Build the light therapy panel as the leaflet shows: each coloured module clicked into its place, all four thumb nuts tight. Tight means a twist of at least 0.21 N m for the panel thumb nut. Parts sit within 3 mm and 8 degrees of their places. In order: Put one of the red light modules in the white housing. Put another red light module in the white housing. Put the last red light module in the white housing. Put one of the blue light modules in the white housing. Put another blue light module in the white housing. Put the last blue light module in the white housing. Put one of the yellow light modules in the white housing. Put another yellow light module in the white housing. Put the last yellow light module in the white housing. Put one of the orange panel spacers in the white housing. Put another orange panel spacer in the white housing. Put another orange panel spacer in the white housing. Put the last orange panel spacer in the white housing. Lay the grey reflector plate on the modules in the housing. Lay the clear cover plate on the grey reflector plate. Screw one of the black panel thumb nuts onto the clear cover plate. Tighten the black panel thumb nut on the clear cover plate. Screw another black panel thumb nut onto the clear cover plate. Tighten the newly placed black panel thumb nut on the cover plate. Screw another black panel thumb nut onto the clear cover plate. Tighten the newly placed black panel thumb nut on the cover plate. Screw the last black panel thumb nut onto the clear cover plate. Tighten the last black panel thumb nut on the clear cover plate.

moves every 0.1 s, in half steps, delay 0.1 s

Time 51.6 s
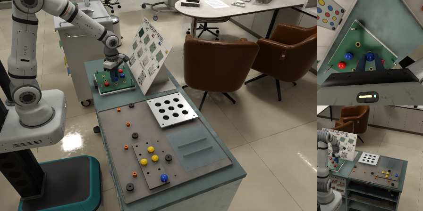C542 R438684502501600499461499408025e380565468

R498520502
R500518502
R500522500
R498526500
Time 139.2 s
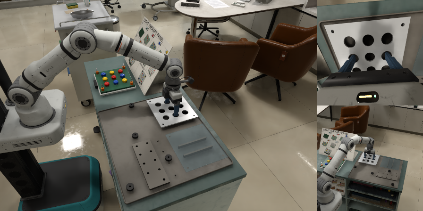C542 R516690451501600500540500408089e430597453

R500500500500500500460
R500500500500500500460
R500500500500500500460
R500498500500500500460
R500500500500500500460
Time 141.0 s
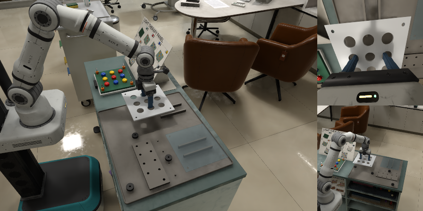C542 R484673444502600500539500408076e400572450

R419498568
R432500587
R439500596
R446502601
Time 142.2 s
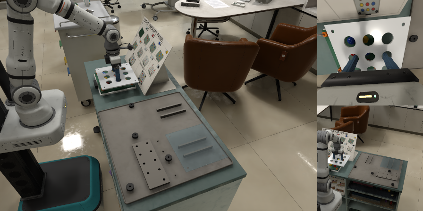C542 R442673501502600500538499407076e376564465

R478510551
R491508525
R497502508
hold
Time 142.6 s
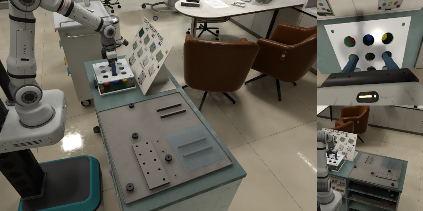C542 R437675513501600500538500408076e376564470

hold
R500508502498500500500
R500516502
R500516502
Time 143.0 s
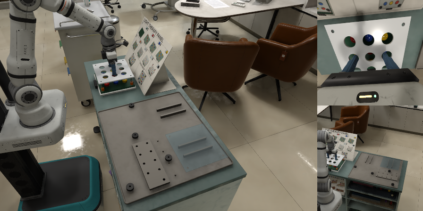C542 R437676513501600500538499408075e376565470

R500510500
R500506498
R502506498
R502506500
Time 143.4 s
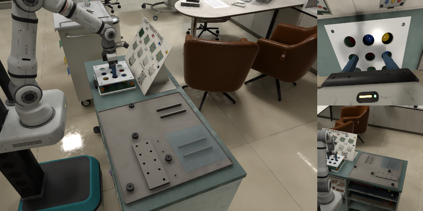C542 R437679513501600500538499408075e378565471

R502506500
R500502500
hold
hold
R500506500
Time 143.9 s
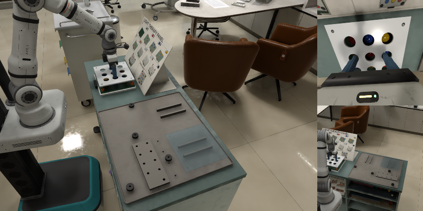C542 R437680513501600500538499408075e379566472

R498514500
R498516500
R500514500
R502508498
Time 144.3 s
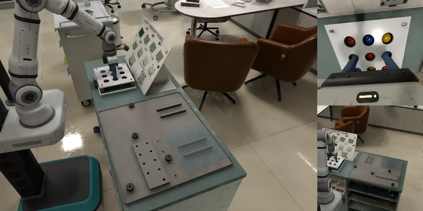C542 R437683513501600499538499408075e380566473

R502506498500500500514
R500504498500502500511
hold
hold
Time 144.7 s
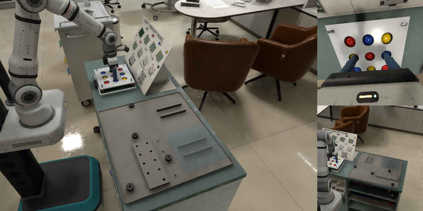C542 R437684513501600500537500407086e381566473

R500498500
R500478500
R501452494
R514442468
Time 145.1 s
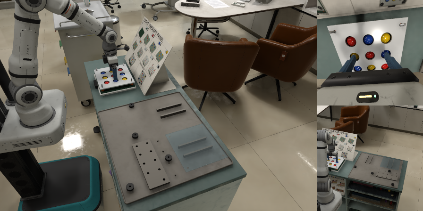C542 R437681513501600500537499407086e380566472

R531450440500502500460
R545476420
R550496411498502500500
R551508407498502500500
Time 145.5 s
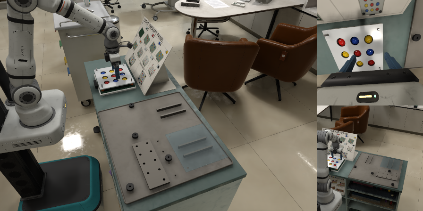C542 R444673499501600500536500407082e376564465

R551510405500504498500
R551506405
R551504407498502500500
R552504409498502500500
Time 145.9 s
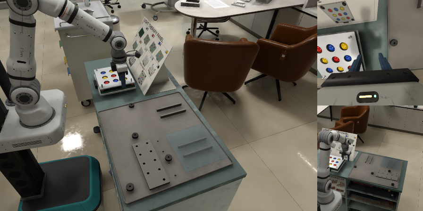C542 R457674476501600500534500406046e382565459

R549508408498504498500
R551506407
R555504407500502500500
R555506407500504500500
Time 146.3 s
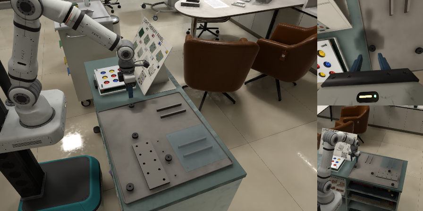C542 R466675459501600500533500405046e387566455

R553506407
R552502409498502498500
R552502409498504500500
R549504408
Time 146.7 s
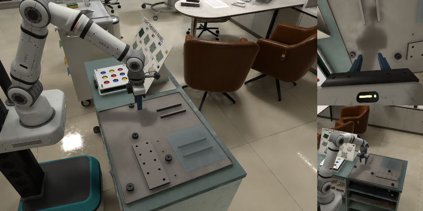C542 R478676439501600500530500405046e397570448

R549506408500502498500
R551504407500504498500
R553502407
R553502407498502500500
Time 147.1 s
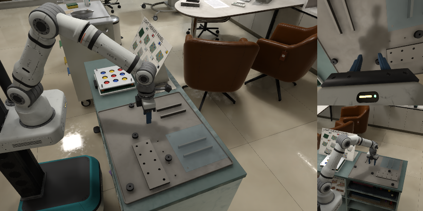C542 R489677419501600500528500404046e406576440

R549502406498502500500
R549502406500504498500
R551502407500504498500
R551504407
